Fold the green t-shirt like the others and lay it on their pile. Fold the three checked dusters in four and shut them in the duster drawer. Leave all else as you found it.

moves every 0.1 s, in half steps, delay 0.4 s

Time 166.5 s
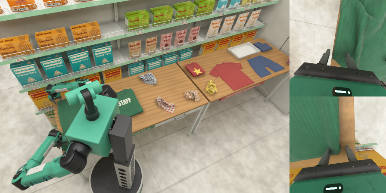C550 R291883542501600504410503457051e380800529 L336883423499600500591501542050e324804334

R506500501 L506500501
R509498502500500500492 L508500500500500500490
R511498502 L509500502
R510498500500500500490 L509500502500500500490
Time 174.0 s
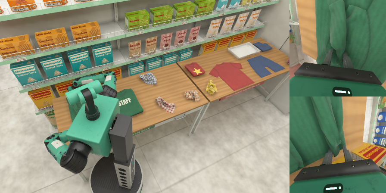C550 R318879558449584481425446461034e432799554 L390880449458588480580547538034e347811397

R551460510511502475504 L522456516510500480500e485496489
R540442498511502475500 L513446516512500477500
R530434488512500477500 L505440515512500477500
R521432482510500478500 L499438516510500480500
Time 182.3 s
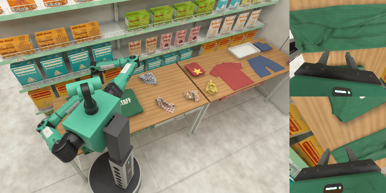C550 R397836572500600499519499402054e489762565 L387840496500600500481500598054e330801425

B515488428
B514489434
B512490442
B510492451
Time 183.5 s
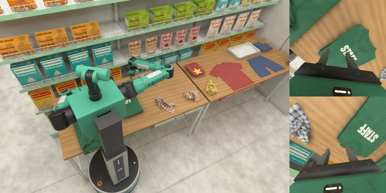C550 R480835589499600499468499405054e556762538 L434840529500600500533500595054e348801496

hold
hold
hold
R476502495500496500500 L478502500500496500500
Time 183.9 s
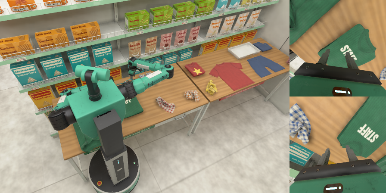C550 R480835589499600499467499406054e556762538 L434840529500600500533500594054e348801496

R449508492500492500500 L452506505500492498500
R424514489498486500500 L427512513500486498500
R410518487498484500500 L412516518498484498500
R401520485500482502500 L406516519498482498500
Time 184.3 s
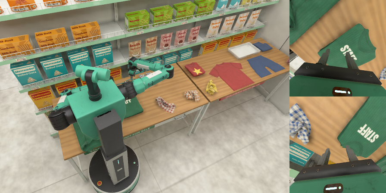C550 R480836589499600499467499405054e556762538 L434840529500600500533500594054e348801496

R401520483500482502500 L406516519500482498500
R403522483498482502500 L406518519500482498500
R403522483498482502500 L406520519498482498500
R401522485498482502500 L405520517498482498500
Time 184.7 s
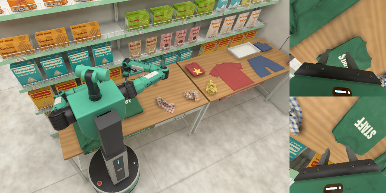C550 R463839588499600497477497403054e548772545 L417843533501600499523501597054e337802491

R399522486498482500500e413544536 L405518515500484498500
R400522487500484500500e411538532 L405516515500484498500
R402520487500484502500 L405516515498482500500
R404520487498482502500 L407516516498482500500
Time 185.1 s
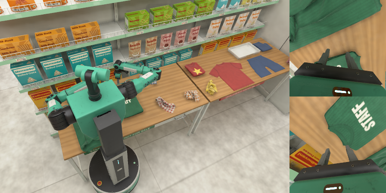C550 R442844585497600496491496400054e533784553 L397848537503600498509502600054e323803483

R402520487498482502500 L408516518500482498500
R401518483500482502500 L407516516500482498500
R400518479500482502500 L407518516500482498500
R404520478498482502500 L408518518500482498500
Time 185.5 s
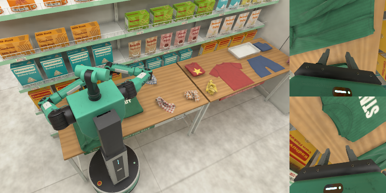C550 R421850583497600494504495400054e514793560 L377852541504600497496503600054e312802475

R406522480498482502500 L406516519498482498500
R404524480500482502500 L406514519498482500500
R403524483500484502500 L407518516500482500500
R401520485498484502500 L407520516500482498500
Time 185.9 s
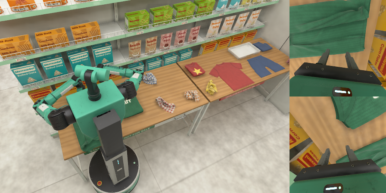C550 R402854580497600493516494401054e494799563 L359855545506600497485504599054e305801468

R402516487498482502500e398496490 L407520516500484498500
R412516489500484502500 L416516517500486500500
R425516493500486502500 L427512515500486500500
R445512493500490502500 L445506511500488500500
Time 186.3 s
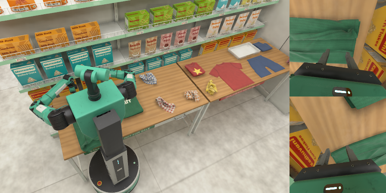C550 R378860576497600491530492405054e474803563 L336860550508600496470506595054e301800465

R466506495500494502500 L463502507500492500500
R485502497 L482500504
hold
hold
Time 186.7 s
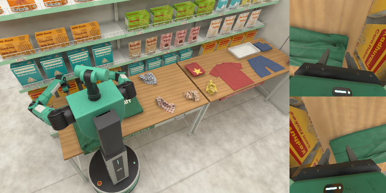C550 R360864574498599490541491409054e454802560 L319864554510599496460507591054e299799464

hold
hold
hold
hold
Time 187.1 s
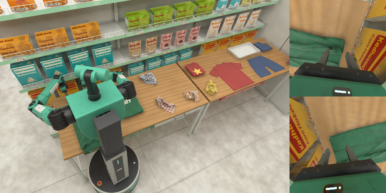C550 R357865574497599490543492410054e449802558 L315864555510599496458507590054e299798464

R504498499 L504496499
hold
R504498499
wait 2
R497520505502498500504 L501520506498500502504
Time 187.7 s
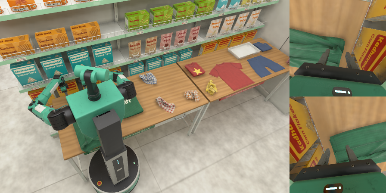C550 R357865574497599490542492410054e449802558 L315864555510599497458507590054e299798464

R492542512504498497500 L503544514497500507500
R492554512505498495500 L501556514498502509500
R494552509505500495500 L498556509499500506500
R497554505 L498556502501500504500
R500552498 L502550500
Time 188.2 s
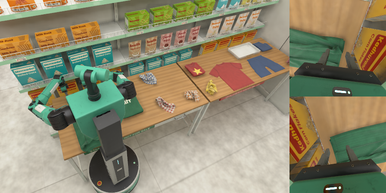C550 R357866575497599490543492410058e449803558 L315866556509600496458507590054e300799465

R502532498500500500503 L502530500500500502500
L502508500500500502503
R502496500502500500497 L502498498
L501498496500500500495
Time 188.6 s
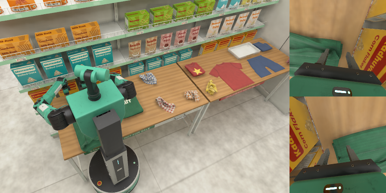C550 R355879577501600493543493410058e443805554 L315878558505600495458507590058e306802469

L502498498
R502498500
hold
hold
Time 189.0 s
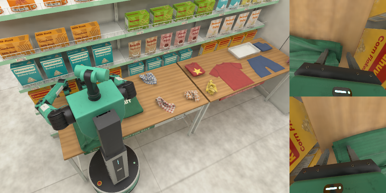C550 R355883577501600493543493410056e441807552 L315882558504600495458506590061e308803470

hold
R504498497
R507500495498500500500 L497500496
R507502495 L497502495
R505502497 L499504496
R504504497 L502504498
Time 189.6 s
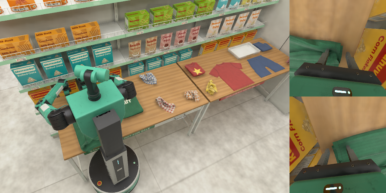C550 R355883577501600493543493410056e441807552 L315882558504600495458507590056e308803470

R502504498 L502504498
R501502496500500502491 L503502495500500500491
R505500493 L505500493
R506500491500500500484 L504500491500500500490
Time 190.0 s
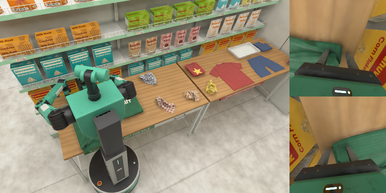C550 R356884576501600492543493410056e442807552 L314883558504600495458507590056e308804470

R504498491 L504500491
R504500491500500500490 L504500491502500500490
R506502491 L506502491502500502490
R506504489500500500490 L506502491500500502490
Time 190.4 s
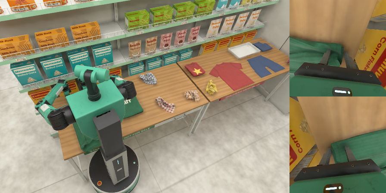C550 R356884576501600492543493410039e443808552 L315884557504600494458507590039e308804470

R504504489500500500490 L506502491500500500490
R505502493500500500491 L504504491500500500490
R506502491500500500491 L504504489500500500490
R506504491500500500495 L504504489498500500494
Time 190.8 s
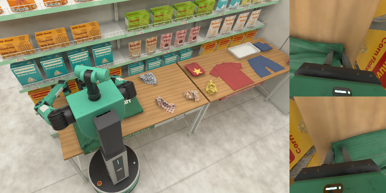C550 R357885574501600492543493410020e444809552 L316884556504600495458506591021e307805468

R506504491500500500495 L506504489498500500494
R507504495 L506502491
hold
L503504495
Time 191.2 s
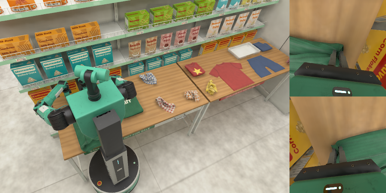C550 R358884572500600492543493410004e445809552 L316884554504600496458506590007e306805466

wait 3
R505490495502500500500 L503490493502500500500
R506476491504500501500 L506476489506500501500
R507460486507500505500 L509460484511500502490
R509448482509500506500 L512450479513500502500
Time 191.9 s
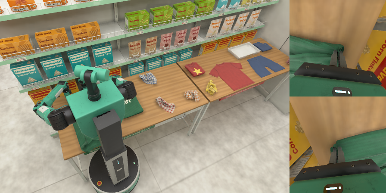C550 R358884571500600493543493410004e446810553 L317884553504600495458506590006e305805466

R512444477512500508500 L515446475513500502500
R515448473512500508500 L516448470511500504500
R518454466512500508500 L518454466511500504500
R521460461511500506500 L517460464513500504500
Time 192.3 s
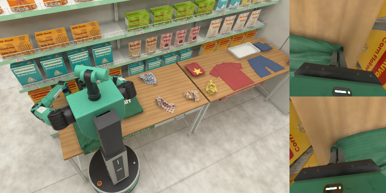C550 R359880570499600496543497410004e450809554 L318879551503600500458502591005e301805461

R522464459511500506500 L518466460513500504500
R522468459511500506500 L520468457513500504500
R524474456511500506500 L524474454511500506500
R525480454509500506500 L524480454509500506500
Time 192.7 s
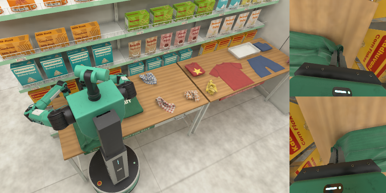C550 R361869564493600505543507410004e459808557 L321868545501600509458492590005e294802451

R524484456509500504500 L522486457509500504500
R523490463509500502500 L521490461509500502500
R517494472507500503500 L516494470507500503500
R510498480 L512494479
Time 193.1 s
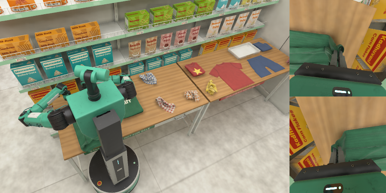C550 R366862556488598514542517411004e465809558 L325862536497598519458482589005e289802441

R506498491 L508496490502500502500
hold
R502498500
hold
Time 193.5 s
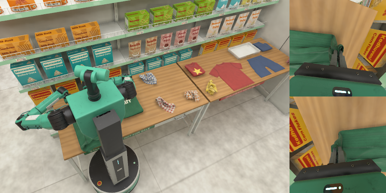C550 R370860548485597520542524412004e469811558 L329860528495597525459475588005e287802433

R502498498 L502498498
hold
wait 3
B498500500
B492501500
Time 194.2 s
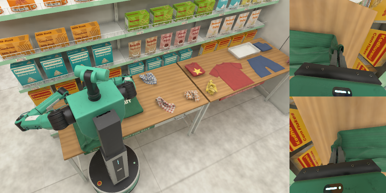C550 R371860546485597520542524412004e469811557 L330859527494597525459474587005e287802432

B482502500
B471502500
R505494493502500502500 B462503500
B453504500
B446504500
B440504500
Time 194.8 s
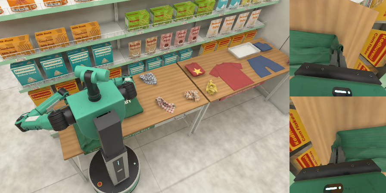C550 R372860545485597519542524412004e471811554 L330860526494597525459475587005e288802429

B436505500
B433506499
B432506499
B432506500
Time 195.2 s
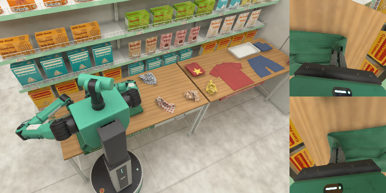C550 R380860528485597520542525412004e480811537 L339859509494597525459474587005e297802411

B434505500
B437505500
B442505500
B449504500
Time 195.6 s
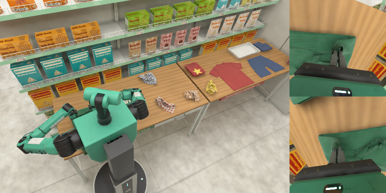C550 R395860500485597520541525412004e493811511 L353859481494597526459474587005e310802386

R500500500 B458503500
B466503500
B475502500
B486501500
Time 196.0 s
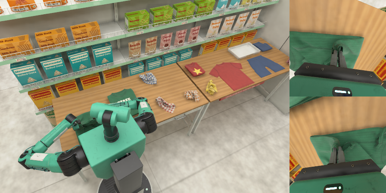C550 R407860476485597520541525412004e505811487 L365859457494596526459474587005e322803362

hold
hold
hold
hold
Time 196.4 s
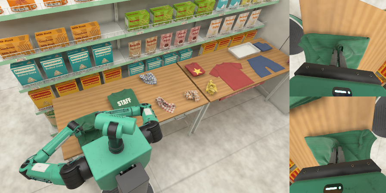C550 R414860462485597520541525412004e512811473 L372859443494596526459474587005e329803349

hold
hold
hold
hold
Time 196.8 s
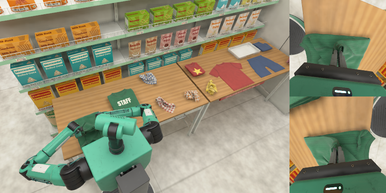C550 R414861462485597520542524412004e513811472 L372860443494597525459475588005e330803348

hold
L502498500
hold
hold
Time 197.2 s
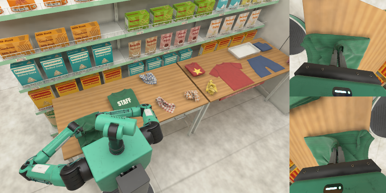C550 R414860461485597520541525412004e513811472 L373859442494596526459474587005e330802347

hold
B493501500
B478502500
B463504500
B455505501
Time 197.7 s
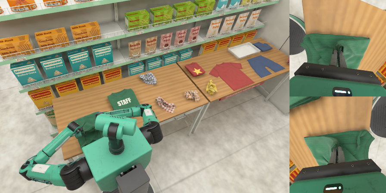C550 R414860461485597520542525412004e513811472 L373859442494597525459474587005e330803348

B456505501
B466504501
B483502500
hold
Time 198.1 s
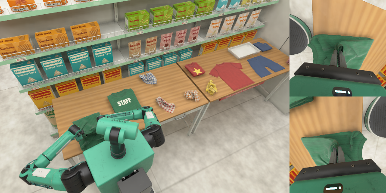C550 R417861455485597520542524412004e517811465 L376860436494597525459475588005e333802340

hold
hold
hold
hold
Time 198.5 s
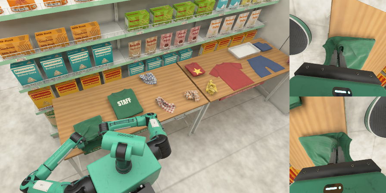C550 R424860440485597521542525413004e522811452 L382859421494596526459474587005e340803327

hold
hold
hold
hold
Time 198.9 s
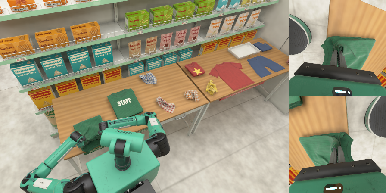C550 R424860441485597520542525413004e522811452 L382859422494596526459474587005e339802327

hold
hold
hold
hold
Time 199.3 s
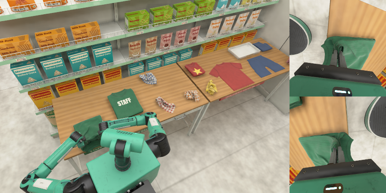C550 R424860441485597520542525412004e522811452 L382860422494597525459475587005e339803327

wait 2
Re496506503 Le499508504
Re497512505 Le497512505
R502496500e497514505 Le497514505
Re495514505 L500494500e497514505
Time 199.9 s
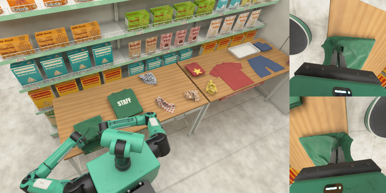C550 R424860441485597520542525413004e522811452 L382860422494597525459474587005e339803327

Re495518507 Le495518505
Re493520507 Le495520507
Re493522507 Le495522507
Re491522508 Le495522507
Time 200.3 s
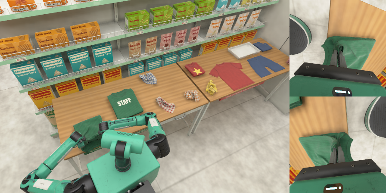C550 R424860441485597520542525413004e522813453 L382860422494597525459474587005e339805327

Re492524510 Le493524507
Re492526510 Le494526509
Re489528508 Le494528509
Re489526508 Le496526509
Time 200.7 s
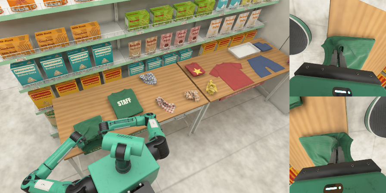C550 R424860441485597520542525413004e521817454 L382859422494596526459474587005e338809328

Re489524508 Le496526509
Re489524508 Le496526509
Re489524508 Le496526511
Re489526508 Le496526511
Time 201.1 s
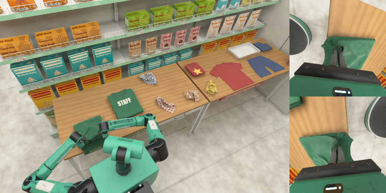C550 R424860441485597520542525413004e520823456 L382859422494597526459474587005e336814329

Re489526508 Le496526511
Re489526506 Le496526511
Re489524506 L502498500e496526511
Re489522506 Le498526511
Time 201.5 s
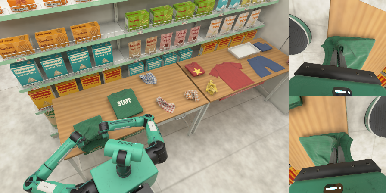C550 R424860441485597520542525412004e518828458 L382859422494597526459474587005e335820331

Re489520506 Le498524511
Re491518506 Le498518509
R502500500e493516504 Le498516509
Re495512503 L502500498e499514506
